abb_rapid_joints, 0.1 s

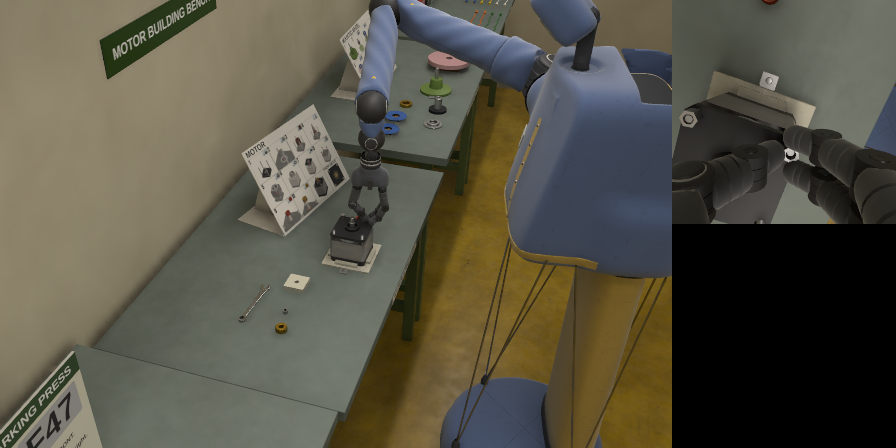R joints 104 33 -115 129 -69 -2 -2, 564 -110 130, 1 1 -100, -100 -9 -1, 0, tips 0 -11 176, 15 9 178, -15 10 178. Torso joints 752. Base. Camera 417 1676 1319, 11 -82 -56, -99 -14 0
MoveAbsJ [104.2,32.5,-115.0,129.0,-69.0,-1.8,-1.7], vmax, fine, tool0;
g_MoveTo 0.0;
Set_thumb [0.0,-10.9,176.2];
Set_index [15.2,8.7,178.1];
Set_middle [-15.2,10.3,177.8];
Set_torso [751.6];
Set_base [0.0,0.0,0.0];

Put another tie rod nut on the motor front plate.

MoveAbsJ [103.7,32.9,-114.2,129.2,-69.8,-2.0,23.3], vmax, fine, tool0;
Set_thumb [0.0,-6.9,174.7];
Set_index [15.2,6.0,177.2];
Set_middle [-15.2,7.7,177.3];
Set_base [-0.1,-0.2,0.0];
